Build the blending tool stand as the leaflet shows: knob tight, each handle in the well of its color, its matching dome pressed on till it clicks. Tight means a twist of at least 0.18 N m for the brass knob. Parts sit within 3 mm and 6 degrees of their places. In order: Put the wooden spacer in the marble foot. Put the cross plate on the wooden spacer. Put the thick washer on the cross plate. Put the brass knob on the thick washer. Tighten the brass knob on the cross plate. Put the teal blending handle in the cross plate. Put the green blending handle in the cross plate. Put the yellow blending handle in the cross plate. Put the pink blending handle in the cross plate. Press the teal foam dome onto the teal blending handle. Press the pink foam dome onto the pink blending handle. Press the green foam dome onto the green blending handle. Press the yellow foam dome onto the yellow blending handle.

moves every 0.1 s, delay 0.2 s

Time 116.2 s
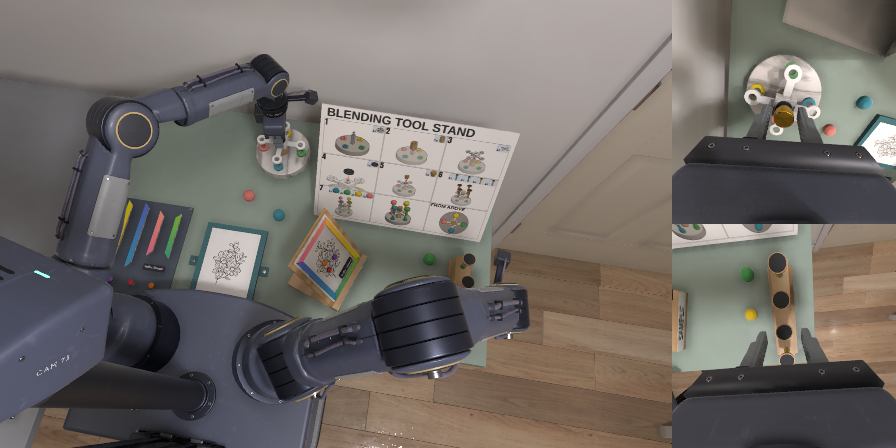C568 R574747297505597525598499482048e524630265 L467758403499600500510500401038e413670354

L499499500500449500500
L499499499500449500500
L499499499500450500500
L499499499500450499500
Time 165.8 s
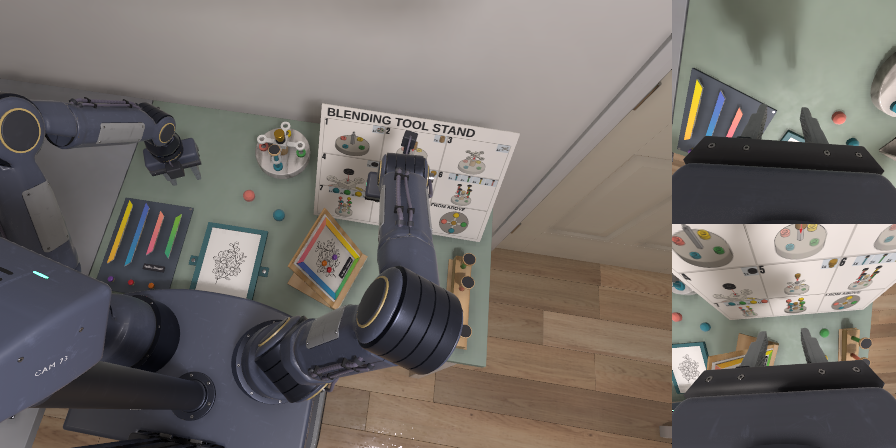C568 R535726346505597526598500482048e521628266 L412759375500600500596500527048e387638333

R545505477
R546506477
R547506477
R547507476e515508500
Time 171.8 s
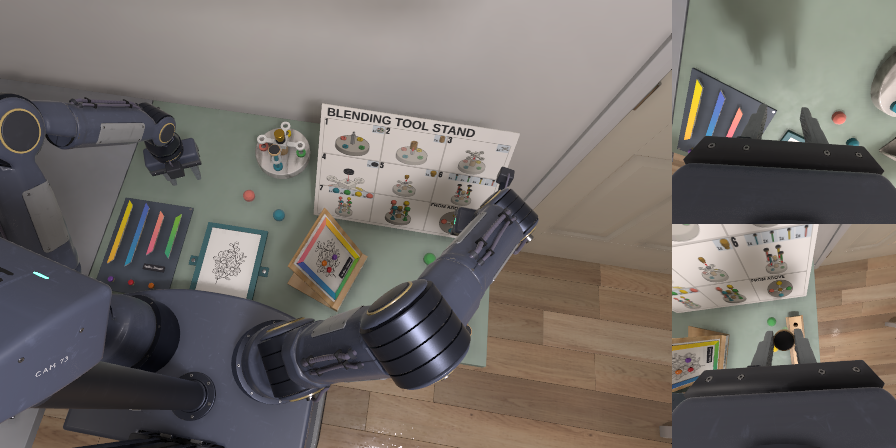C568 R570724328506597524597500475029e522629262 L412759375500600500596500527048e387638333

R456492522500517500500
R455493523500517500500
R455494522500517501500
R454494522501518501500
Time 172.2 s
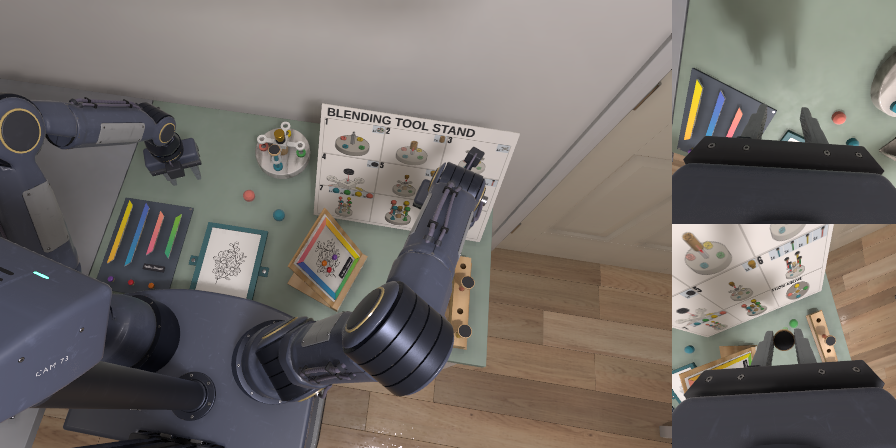C568 R554720337513597522588499452029e517627261 L412759375500600500596500527048e387638333

R453493523501518500500
R454493522500518500500
R454493522500518501500
R455492522501518501500e512508531
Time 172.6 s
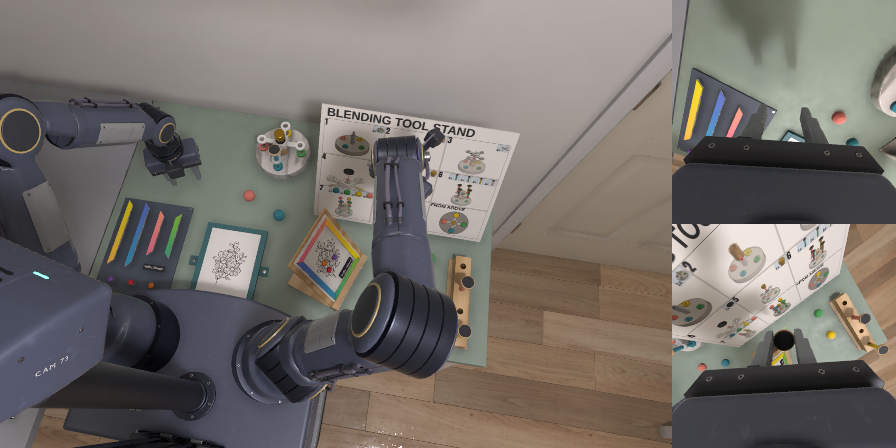C568 R532718348518597517570499429029e520628267 L412759375500600500596500527048e387638333

R457493521500518500500
R462495519500518500500
R461497521500518500500
R459497523501517500500
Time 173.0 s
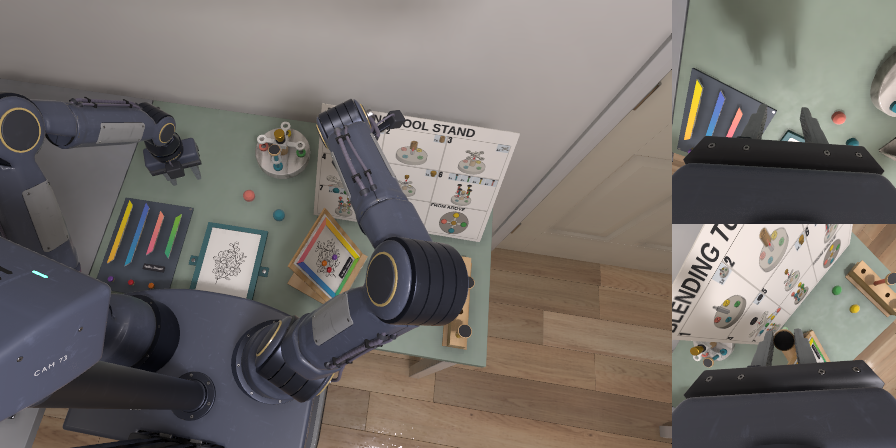C568 R516715356522597513552499415029e524631277 L412759375500600500596500527048e387638333

R457498527501517500500
R458499529501517500500
R462500529500518500500
R466500528500518500500e479518543
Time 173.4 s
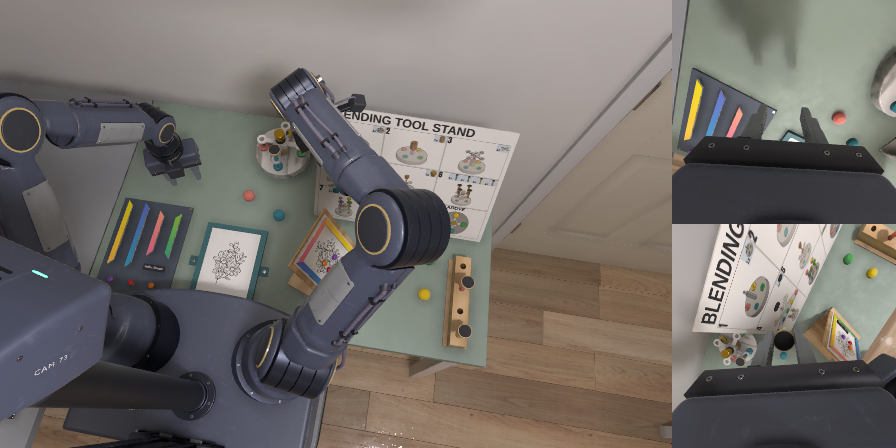C568 R499714367524597507530500404029e521635295 L412759375500600500596500527048e387638333

R470501527501517500500e479519539
R476503529501516500500
R482505537501514500500
R488509543500512501500
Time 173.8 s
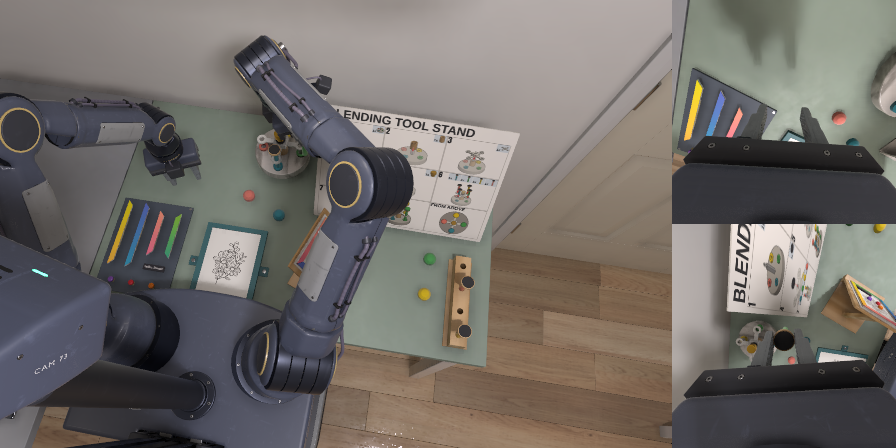C568 R484715381525597500501500400029e510644317 L412759375500600500596500527048e387638333

R495516542500510500500
R500522533501508500500
R500527520
R500528509501501500500
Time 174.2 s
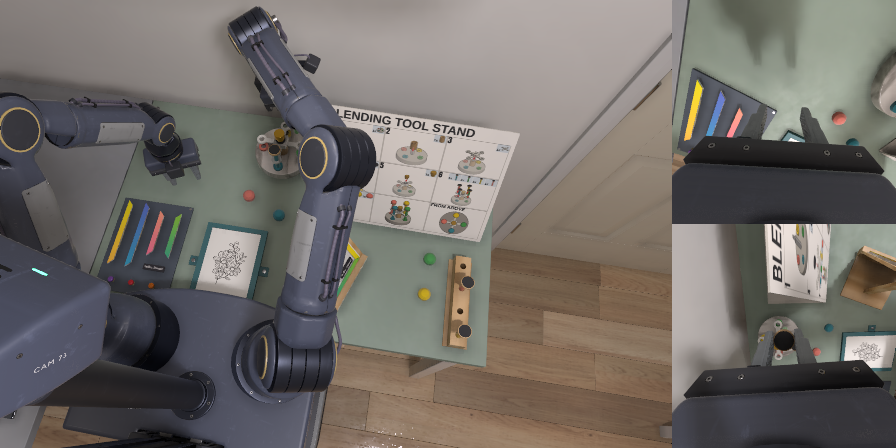C568 R481722398525597495485499401029e501656331 L412759375500600500596500527048e387638333

R500525501
R501522499e504510506
R501515499e504508504
R500509498
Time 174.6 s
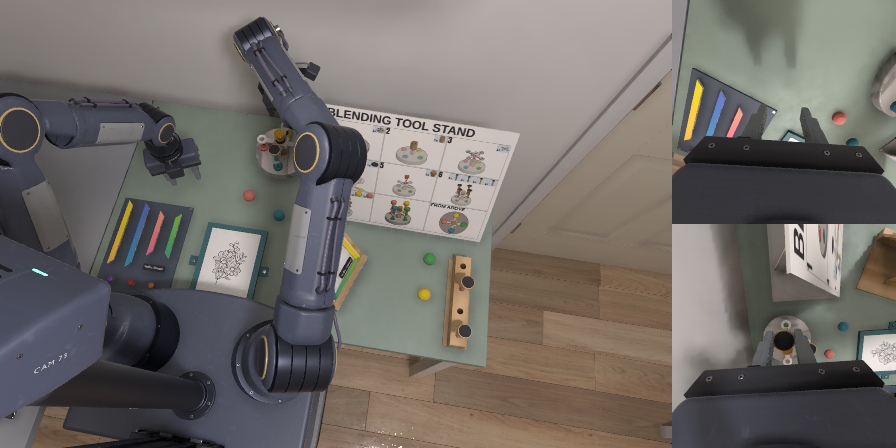C568 R481732401525597496484500401029e500661335 L412759375500600500596500527048e387638333

R499503498
hold
hold
hold
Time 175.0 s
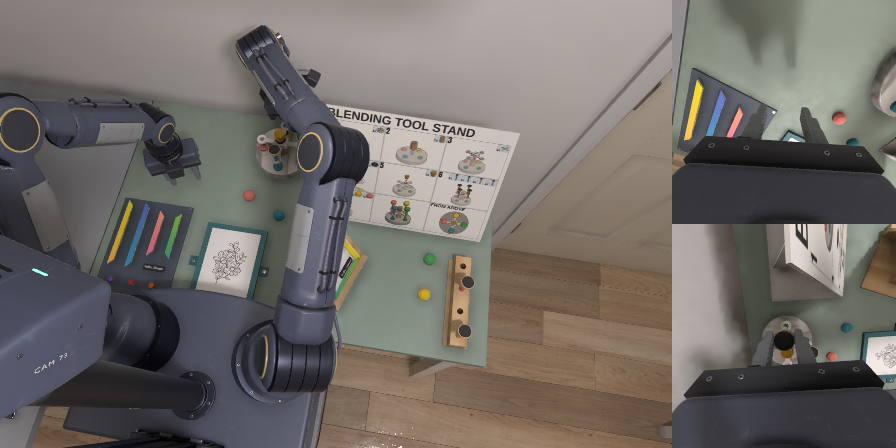C568 R481735401525597496484500401029e501662335 L412759375500600500596500527048e387638333

hold
R501499499
hold
R501500498
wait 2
R500499499
hold
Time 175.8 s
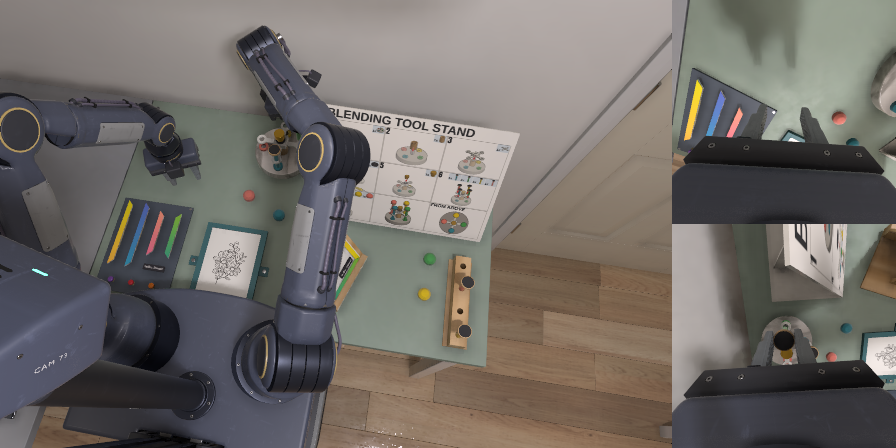C568 R481735400525597496484500401029e501662335 L412759375500600500596500527048e387638333

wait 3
R500500499
R500502499
R500504498
R500507497
R500508497501500500500
R500509498
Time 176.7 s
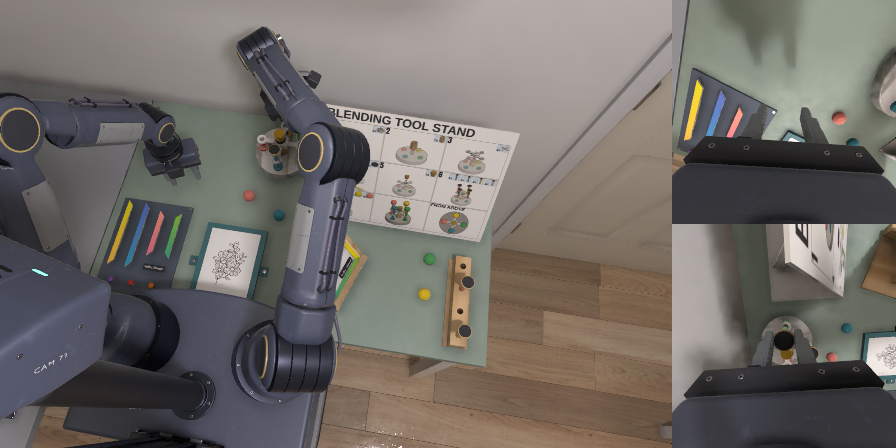C568 R481736400525597496484500401029e501662335 L412759375500600500596500527048e387638333

R500507498
R500507499
R500505499
R501505499
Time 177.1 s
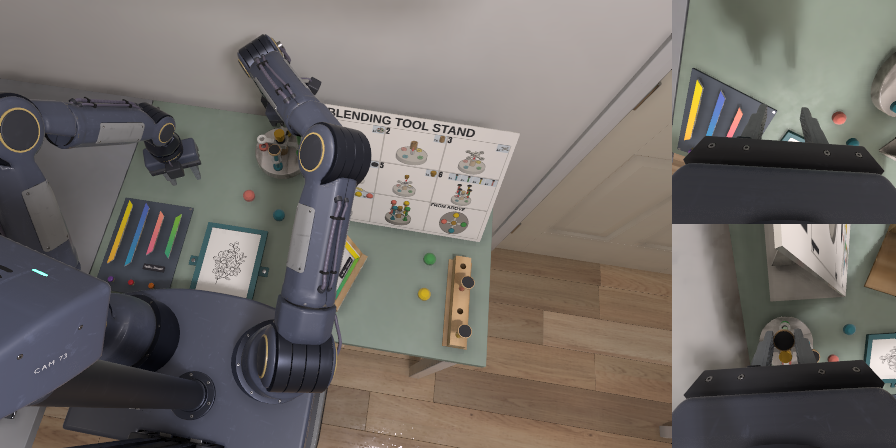C568 R481740400525597496484500401029e501663335 L412759375500600500596500527048e387638333

R500505499
R500506499
R500507499
R500509499
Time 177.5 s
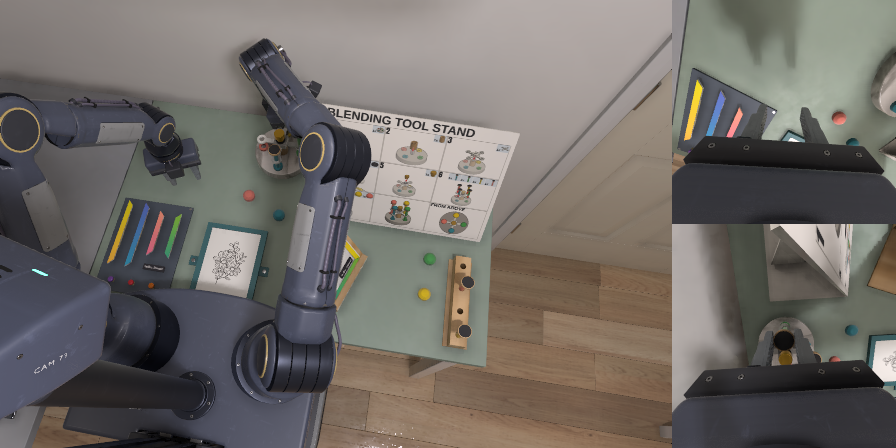C568 R481743400525597496484500401029e502664336 L412759375500600500596500527048e387638333

R501509499
R501508499
R500505499
hold
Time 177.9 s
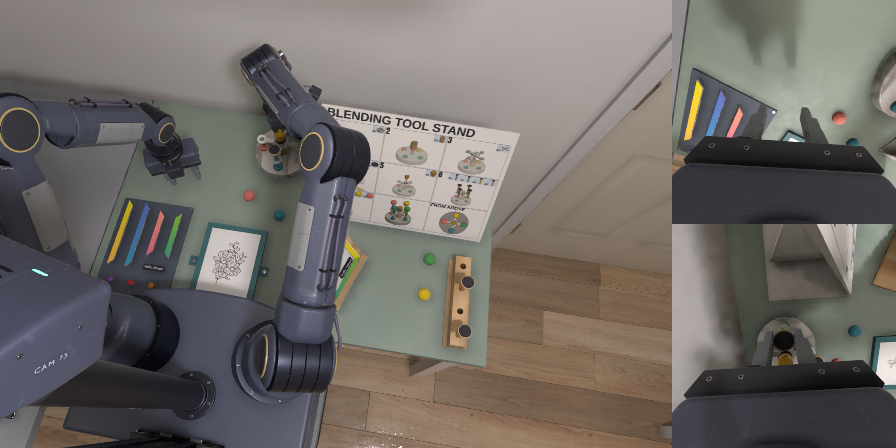C568 R481747400525597496484500401029e501665337 L412759375500600500596500527048e387638333

R500500499
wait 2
R500500499
R500501499
R500502499500501499500
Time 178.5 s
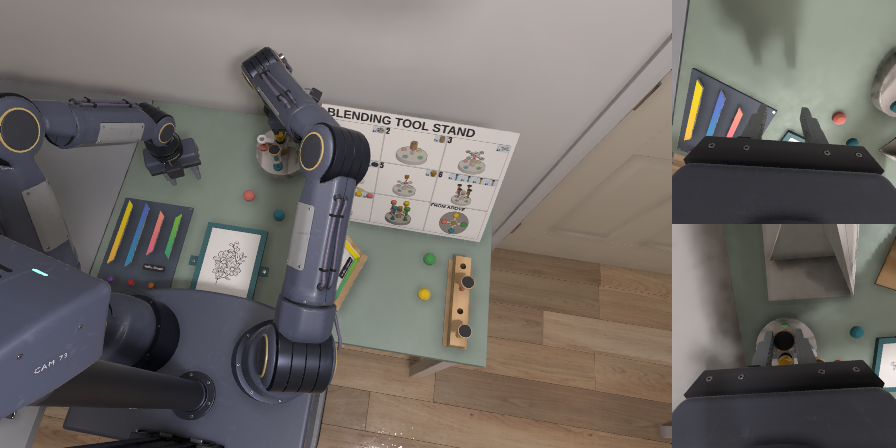C568 R482748400525597496484500401029e501666337 L412759375500600500596500527048e387638333

R500503499
R500504500
R500504500
R500504499
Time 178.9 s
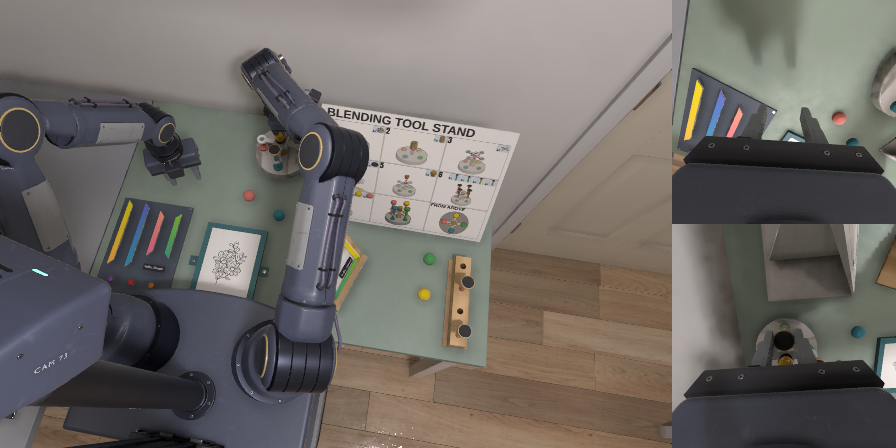C568 R481750400526597496484500401029e501667338 L412759375500600500596500527048e387638333

R500503499
R500503499
R500503499
R500502499
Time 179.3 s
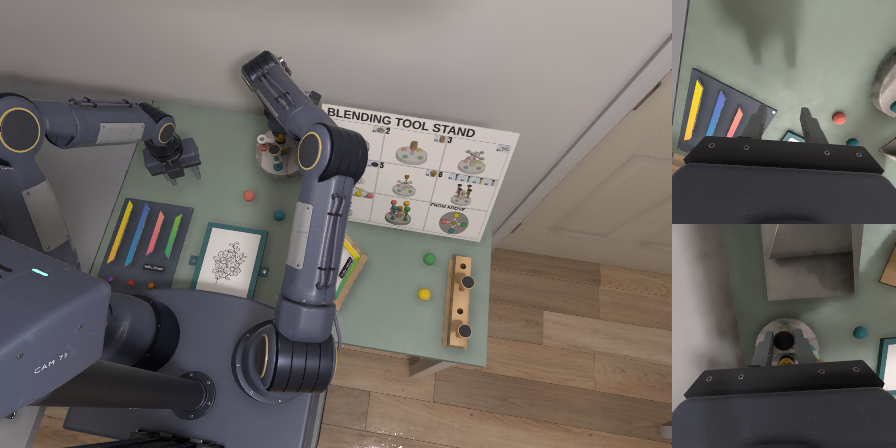C568 R481751400526597496484500401029e501667338 L412759375500600500596500527048e387638333

R500501498e503504501
hold
hold
hold
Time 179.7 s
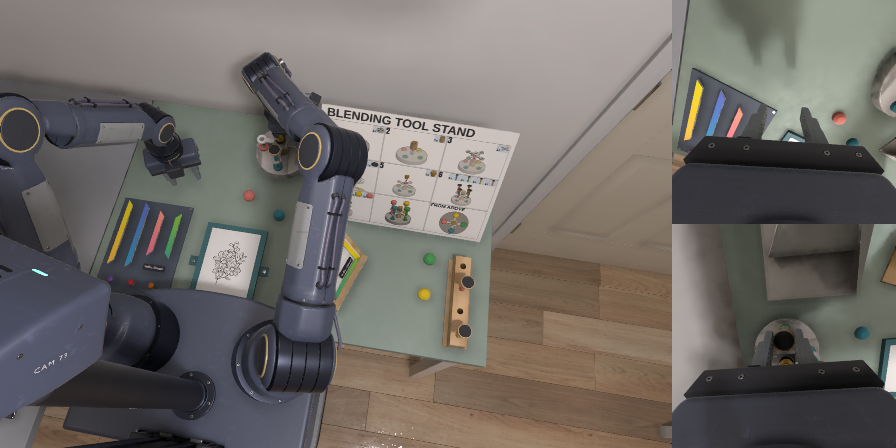C568 R481752400526597496484501401029e501668338 L412759375500600500596500527048e387638333

R500500499500500500519
hold
hold
R500500499
hold
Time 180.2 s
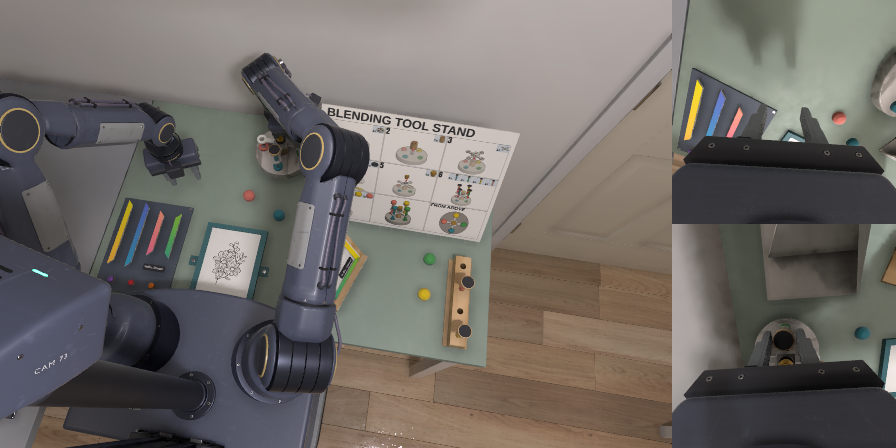C568 R481753400526597496484501401041e501668338 L412759375500600500596500527048e387638333

hold
R500498499
R500497499
R500493500
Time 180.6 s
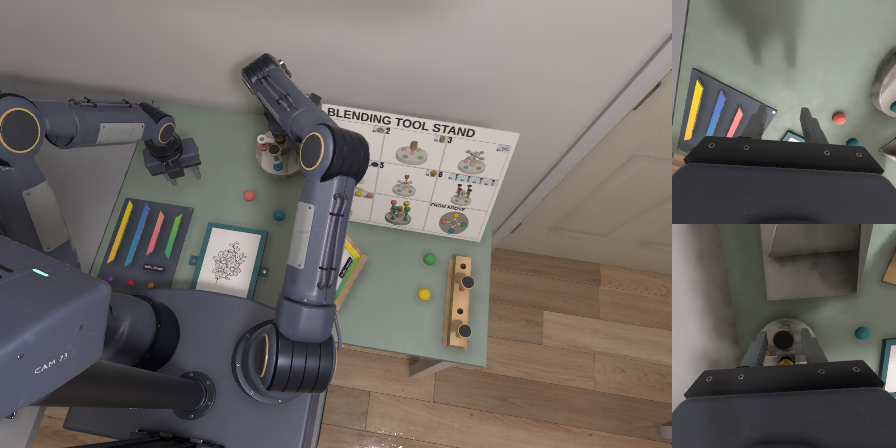C568 R481753400526597496484501401048e501668338 L412759375500600500596500527048e387638333

R500490499
R500486499
R500484499
R500483499
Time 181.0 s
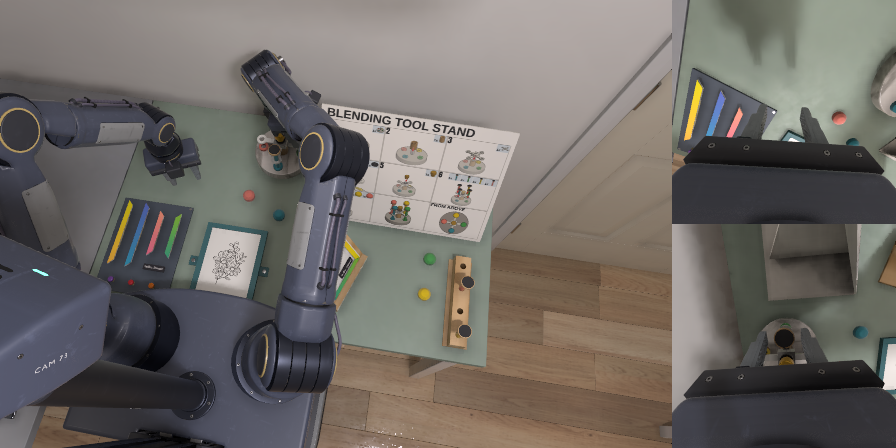C568 R481750400526597496484501401048e501667338 L412759375500600500596500527048e387638333

R499485499
R499488499
R500492499
R501496498
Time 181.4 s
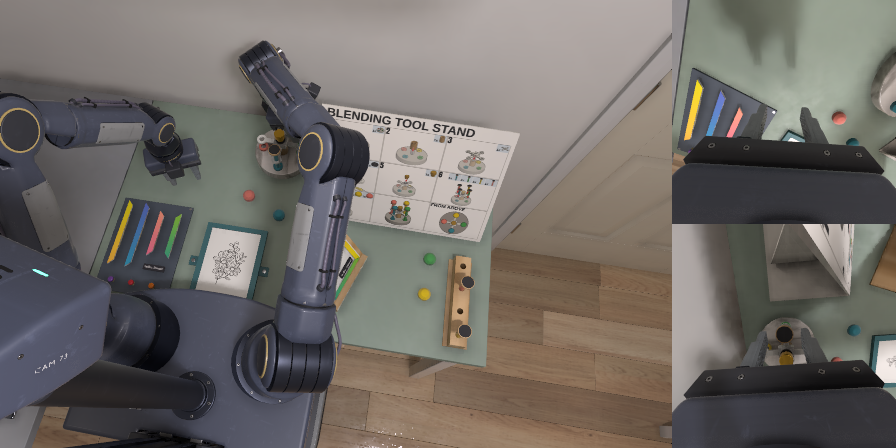C568 R481743400526597496484501401048e501665336 L412759375500600500596500527048e387638333

hold
R500499499
hold
hold
R500495498
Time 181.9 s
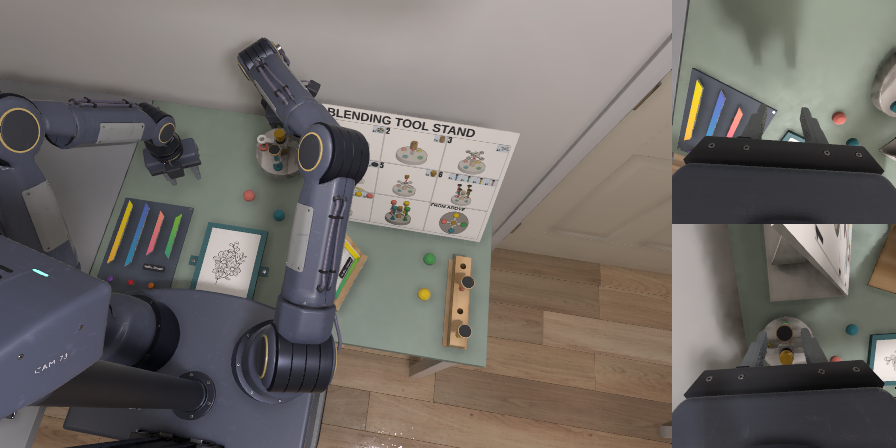C568 R481742400526597496484501401048e501664336 L412759375500600500596500527048e387638333

R500488498
R500477498
R500468497
R500462491500498500500e504485490
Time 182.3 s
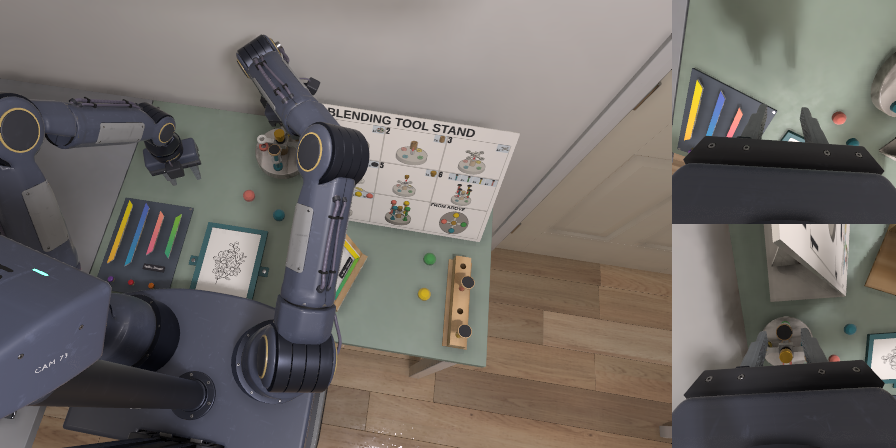C568 R481737400526597496484501401048e501662335 L412759375500600500596500527048e387638333

R501462483500496500500
R503469469500493500500
R504477457499490500500
R511485456499488500500
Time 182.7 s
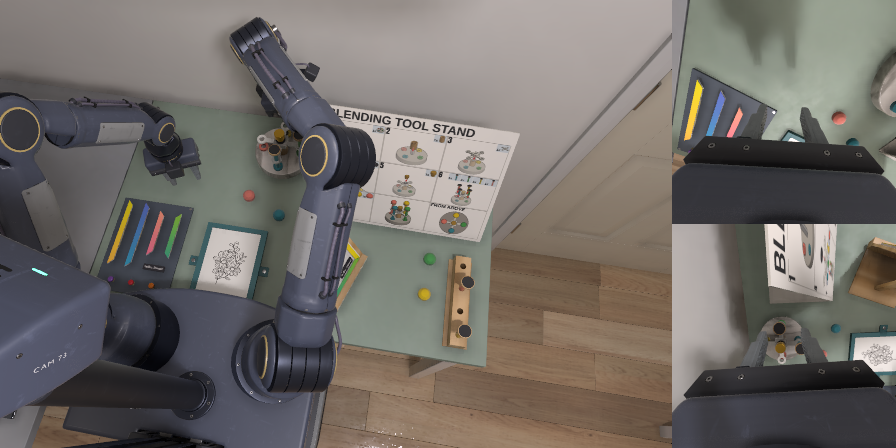C568 R481724395526597498488501401048e502655330 L412759375500600500596500527048e387638333

R518491460499487500500
R525496465499485500500e527484467
R528498469499483500500
R532500470499483500500
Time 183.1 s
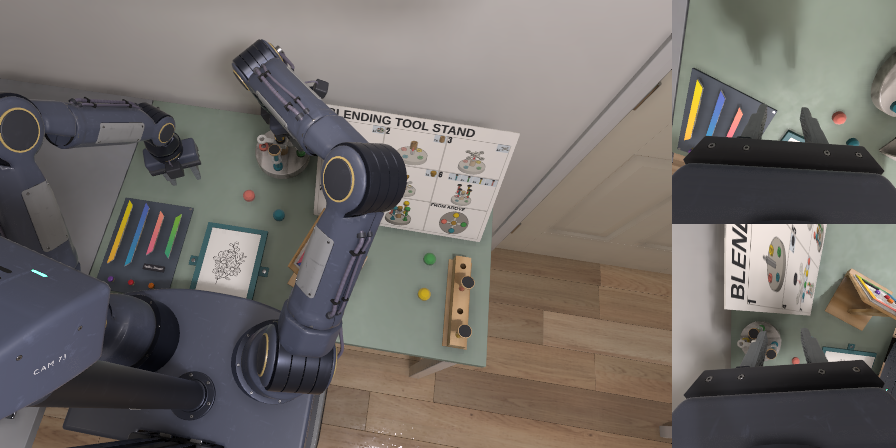C568 R487718378526597502506500400048e511643315 L412759375500600500596500527048e387638333

R534501468500482500500
R535503467500484501500
R536505466499485500500
R535505465499485500500
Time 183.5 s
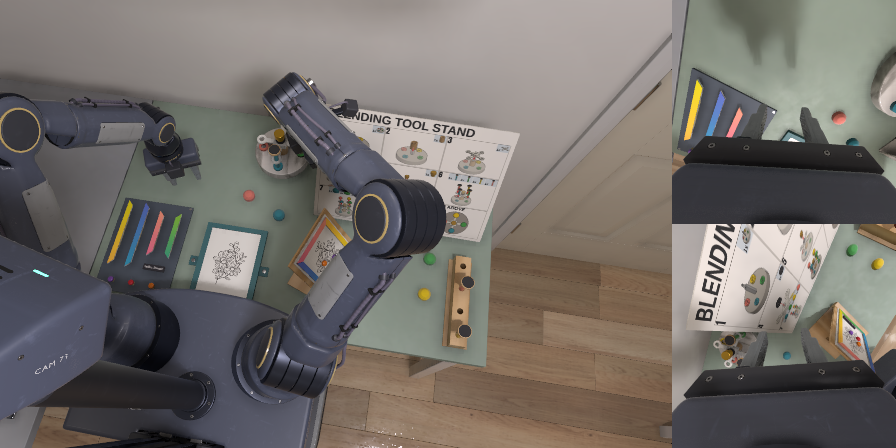C568 R500719365525597508532500405048e521637299 L412759375500600500596500527048e387638333

R532505465500485500500
R531505464500485500500
R533505462500484500500
R533505462500485500500
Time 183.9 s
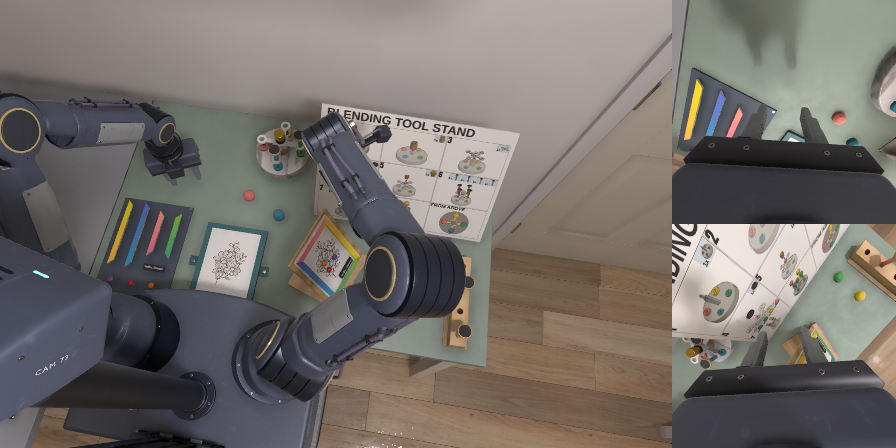C568 R517722349522597514554500416048e522630273 L412759375500600500596500527048e387638333

R533505462500486500500
R533505460499486499500
R532505459499486499500
R533506459500486500500
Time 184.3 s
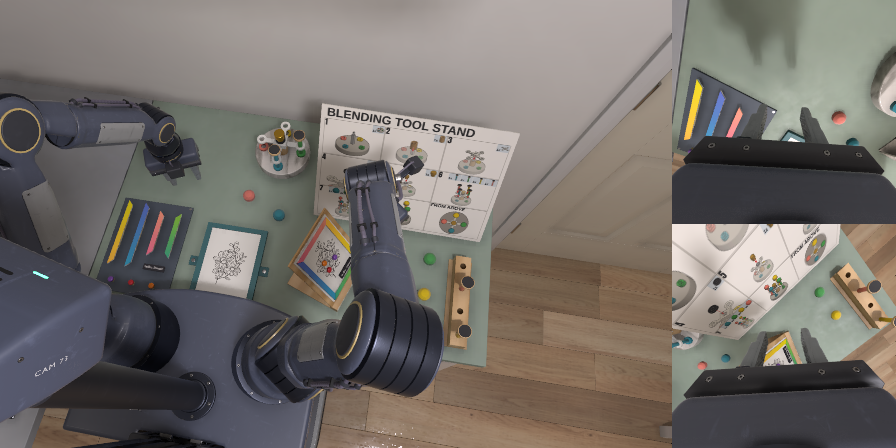C568 R529724335518597518569500427048e515626260 L412759375500600500596500527048e387638333

R532505461500486500500
R532505462500486499500
R533504462499486499500
R533505461499486500500
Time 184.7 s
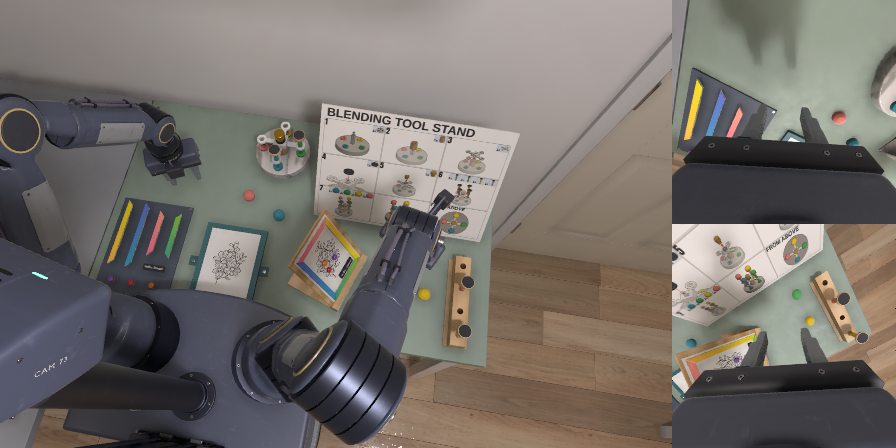C568 R544727316514597522583500445048e503624249 L412759375500600500596500527048e387638333

R534505460499485500500
R534505460500485499500
R533505461500485499500
R528507465499485499500
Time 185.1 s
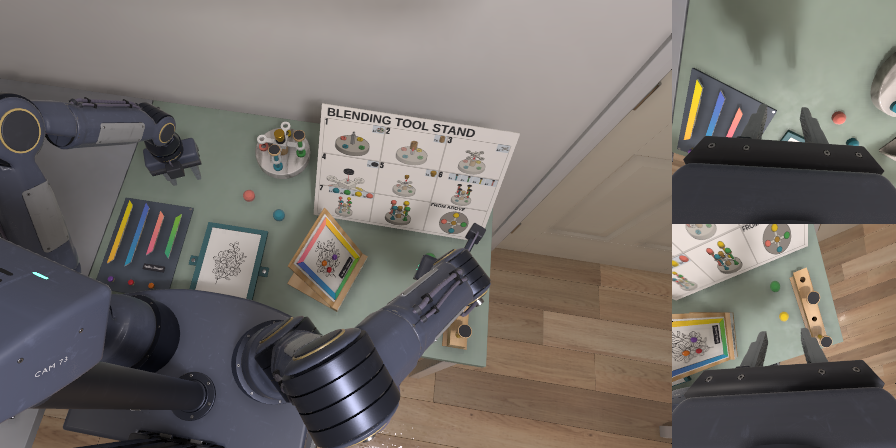C568 R557729302510597524592500461048e502624249 L412759375500600500596500527048e387638333

R524508471499485499500
R519512477500490500500
R514517483500496500500
R508523488
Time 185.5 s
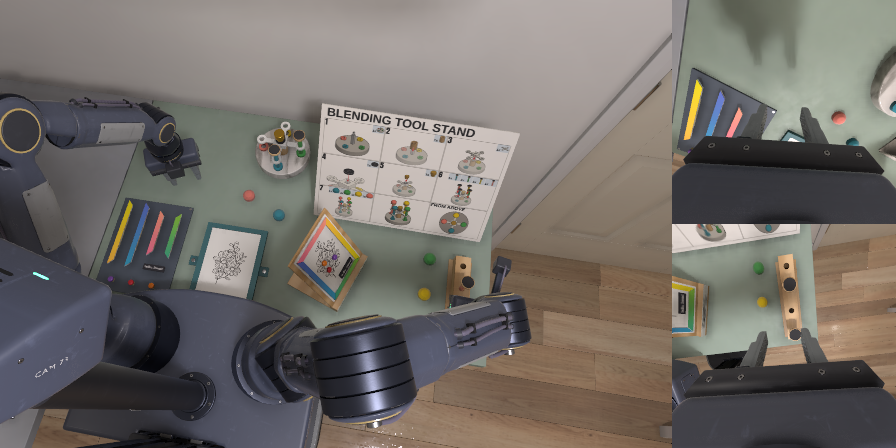C568 R569733287505597526598500481048e510625255 L412759375500600500596500527048e387638333

R505525492
R502524496
R500521498
R499515499
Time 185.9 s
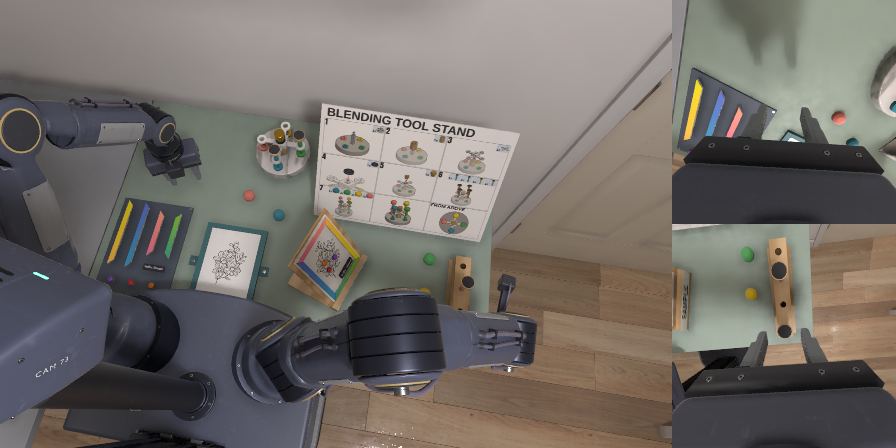C568 R572743284504597525598500482048e519627263 L412759375500600500596500527048e387638333

R499509499
hold
R499500500
hold
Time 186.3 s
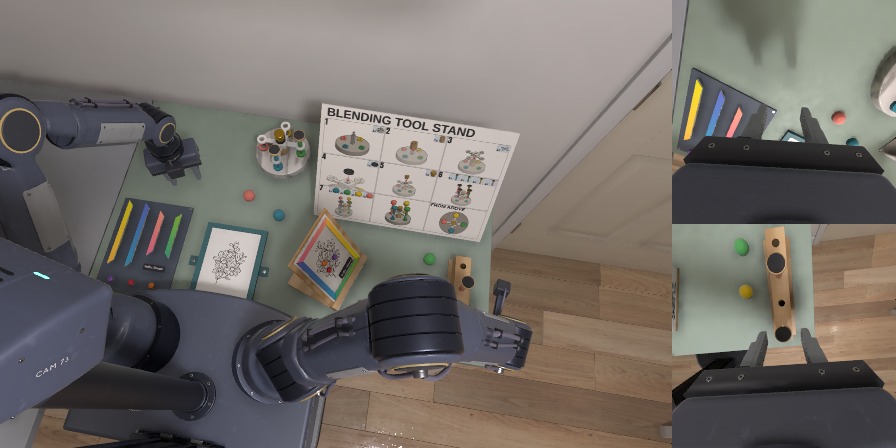C568 R572748284505597525598500482048e522629265 L412759375500600500596500527048e387638333

hold
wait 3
R498499500
hold
hold
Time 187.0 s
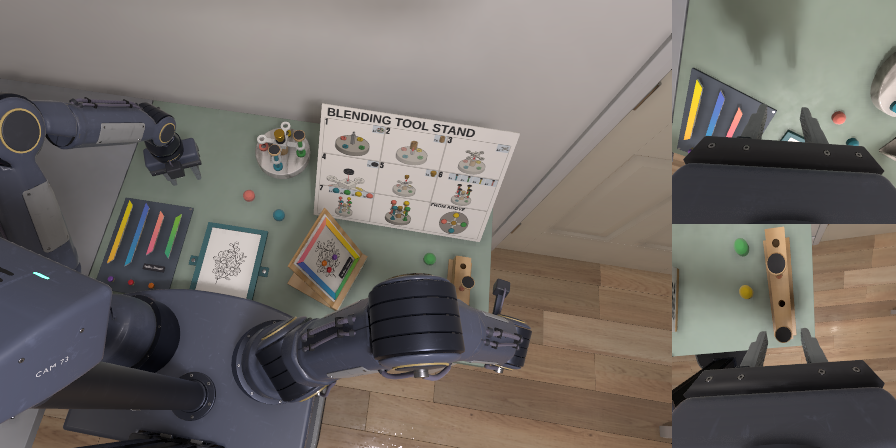C568 R572748284505597525598500482048e522629265 L412759375500600500596500527048e387638333

hold
R500502499
R499505499500499500497
R499510498
R498515498500500499500
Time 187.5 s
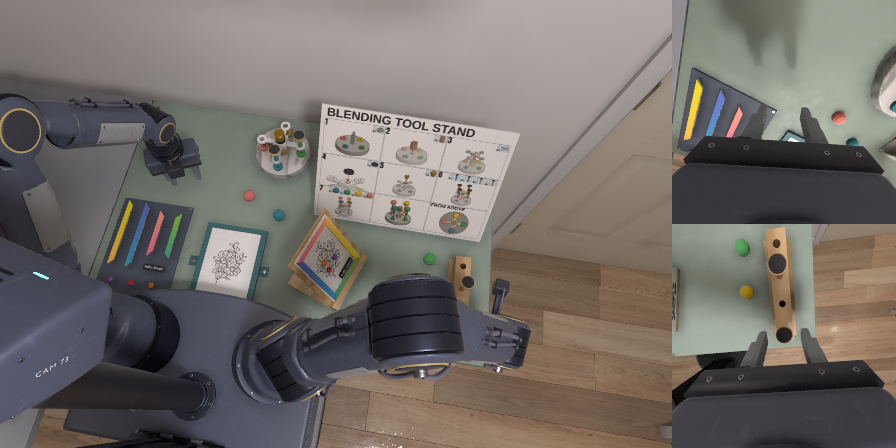C568 R572749284505597525598500482048e523630266 L412759375500600500596500527048e387638333

R498518499
R498517500
R498513499
R498507499
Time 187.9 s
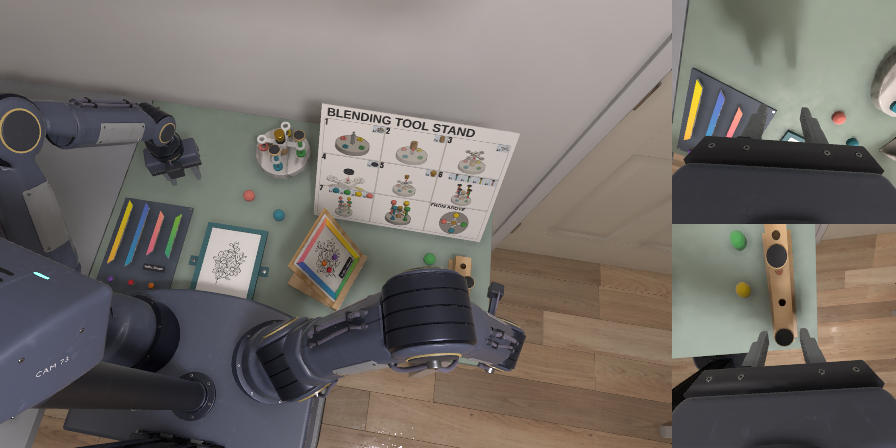C568 R572754284505597525598499482045e527632268 L412759375500600500596500527048e387638333

hold
R499500499
R499499499500500500497
hold
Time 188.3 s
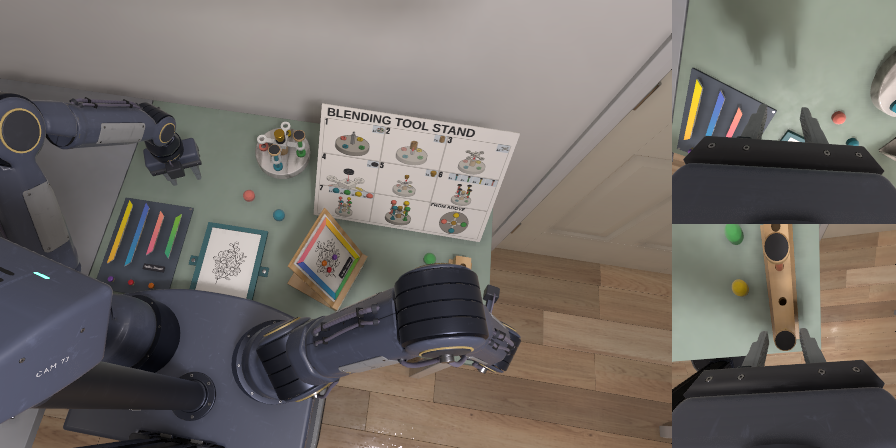C568 R571758284505597525598499482045e530634269 L412759375500600500596500527048e387638333

hold
R500499500500500500495
hold
R499500499500500500495
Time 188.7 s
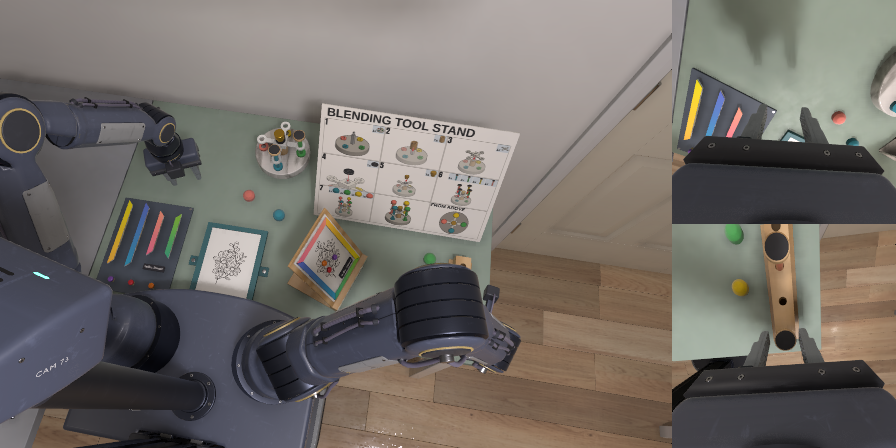C568 R571758284505597525598499482037e530634269 L412759375500600500596500527048e387638333

hold
R499499499500500500495
hold
R499499499500500500495
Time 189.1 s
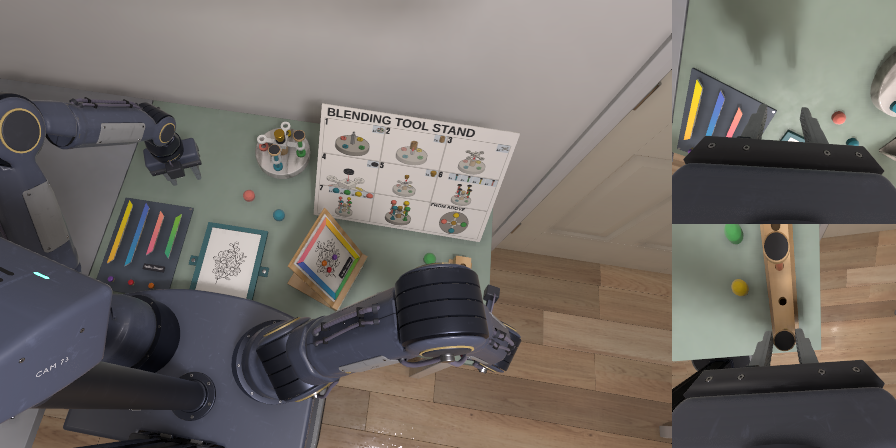C568 R571759284505597525598499482029e531634269 L412759375500600500596500527048e387638333

R499499499
R499499499500500500495
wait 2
R499496500
R499492499
R498485499
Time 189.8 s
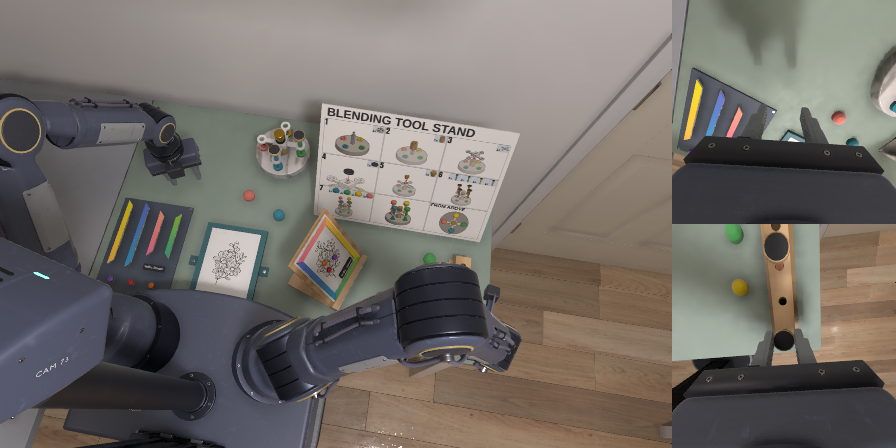C568 R571758284505597525598500482029e530634269 L412759375500600500596500527048e387638333

R498479499
R499474500
R499470499
R499461499
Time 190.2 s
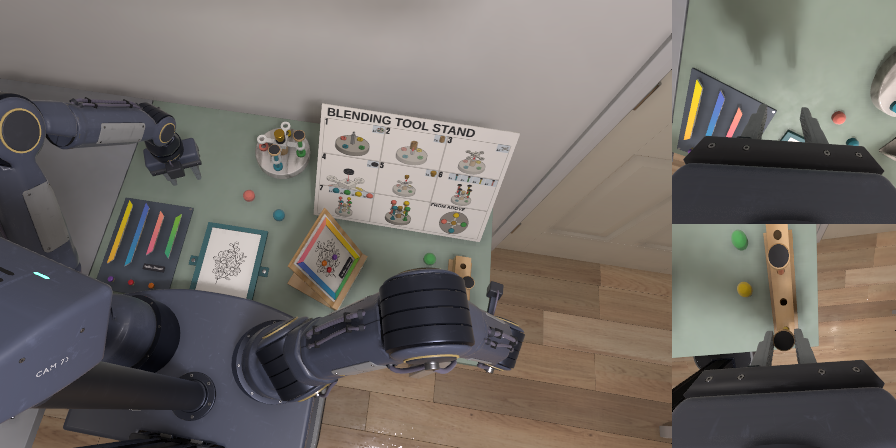C568 R571751284505597525598499482029e526631267 L412759375500600500596500527048e387638333

R498452500
R492451507
R484457516
R476469527
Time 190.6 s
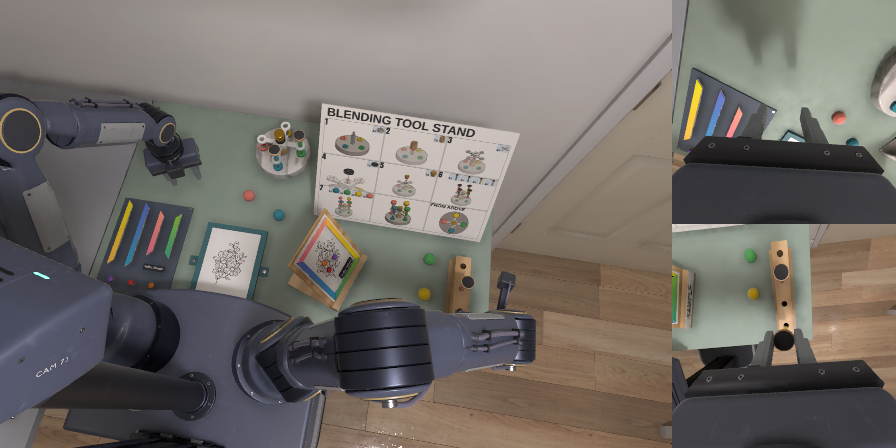C568 R570734284505597525598499482029e513625258 L412759375500600500596500527048e387638333

R469480535e481498485
R466488537
R466492537
R464494539
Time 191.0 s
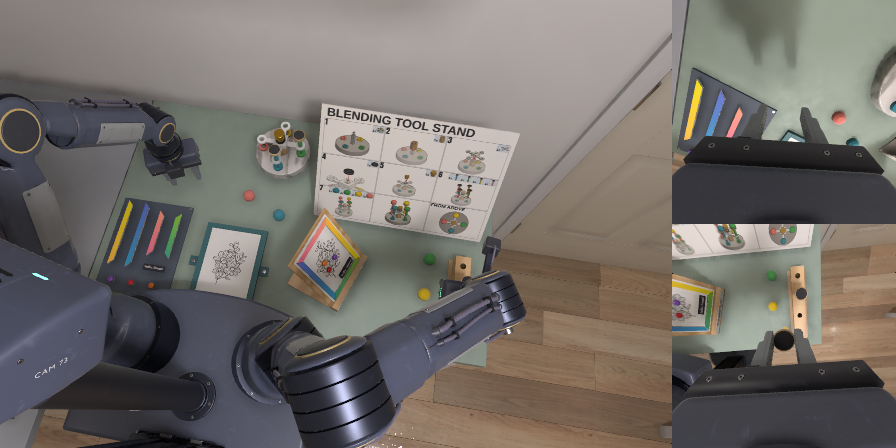C568 R558722299505597524598499482029e500624247 L412759375500600500596500527048e387638333

R464495539
R463495540
R462496540
R464495538
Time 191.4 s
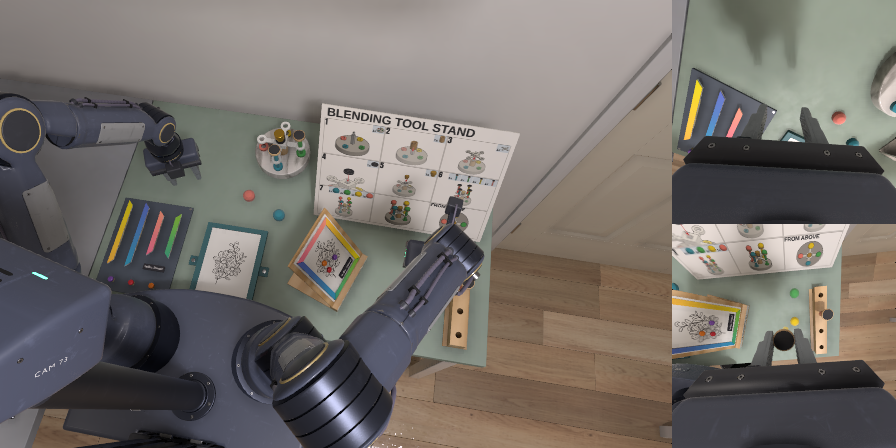C568 R546720313505597524598499482029e500624246 L412759375500600500596500527048e387638333

R466493537
R467493537
R467495538
R465495539
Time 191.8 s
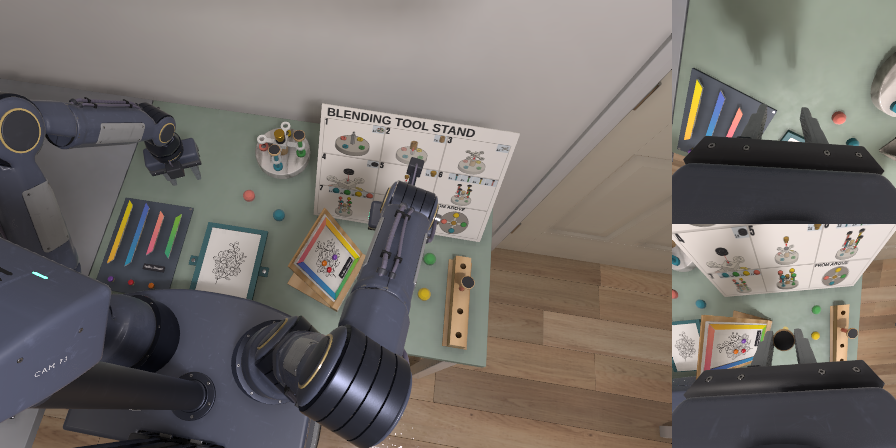C568 R531718330505597524598499482029e506624249 L412759375500600500596500527048e387638333

R464495537
R464496536
R464496536
R462497537
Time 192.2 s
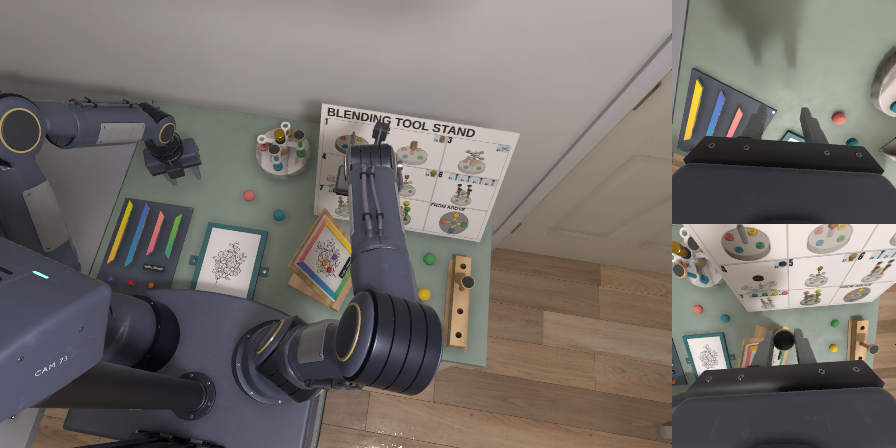C568 R517716347505597524598499482029e515626260 L412759375500600500596500527048e387638333

R461498537
R461499538
R462499537
R462498536e497514547
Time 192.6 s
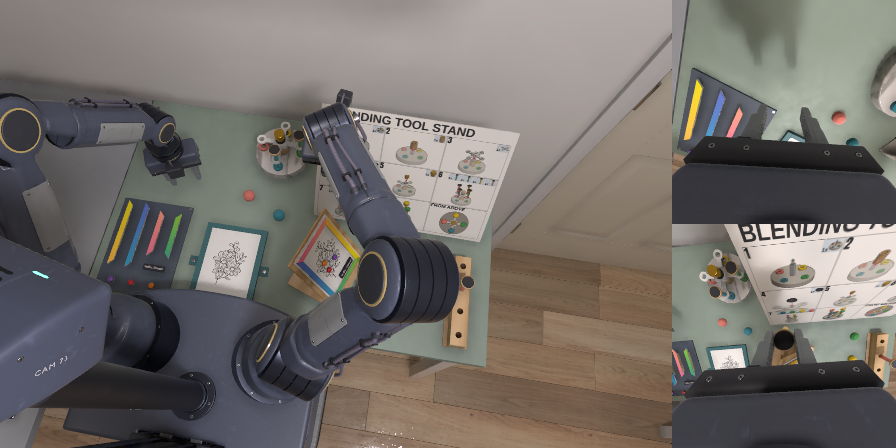C568 R501716363505597524598499482029e521630277 L412759375500600500596500527048e387638333

R462498535e492515546
R464500537e487517545
R467502541e482519546
R472503545e480521545
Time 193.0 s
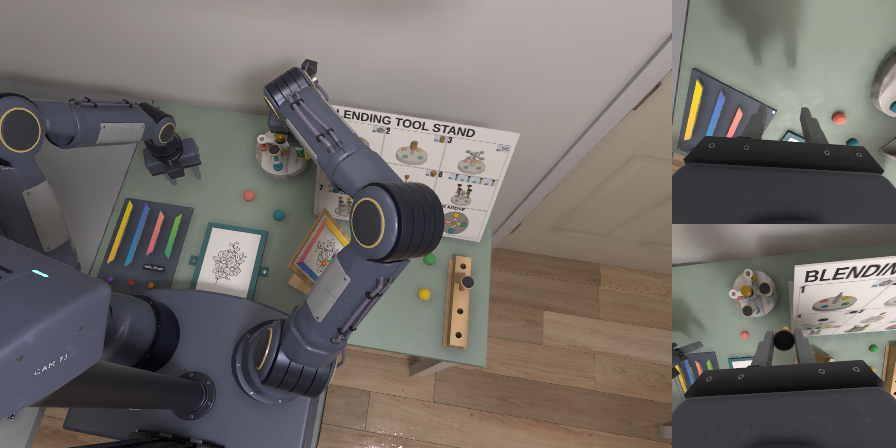C568 R485715379505597524598499482029e520635297 L412759375500600500596500527048e387638333

R478504547e479523543
R483505548e479527541
R488506547e478529537
R492511540e480528532
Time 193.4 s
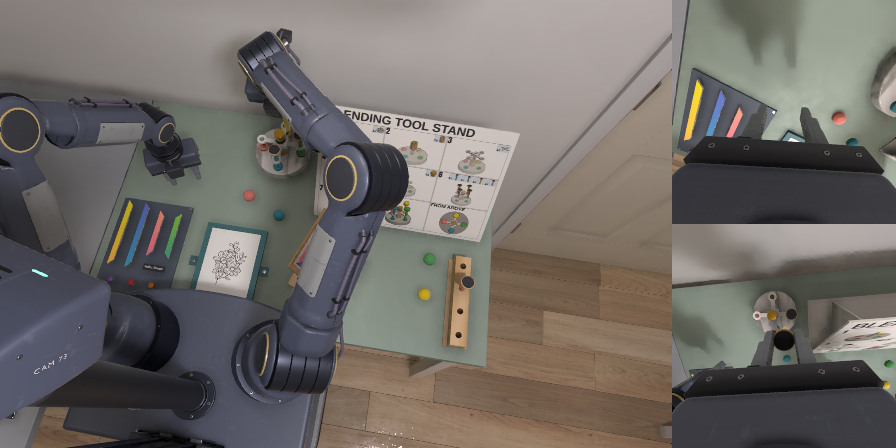C568 R474717399505597524598499482029e512644316 L412759375500600500596500527048e387638333

R494517532e484526526
R497523519e491520518
R499526508e497514511
R501525502e501510507
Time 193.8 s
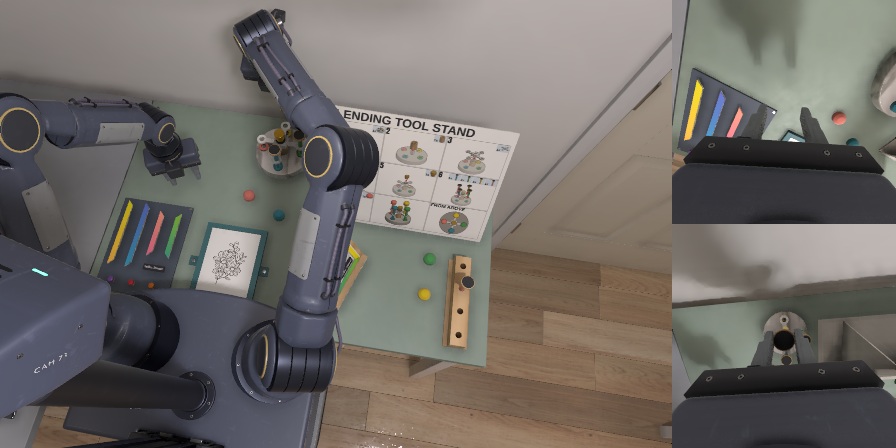C568 R471725416505597524598499482029e503657331 L412759375500600500596500527048e387638333

R501521500e501508505
R501514499e501506504
R500509499e500505503
R500503499e500503502
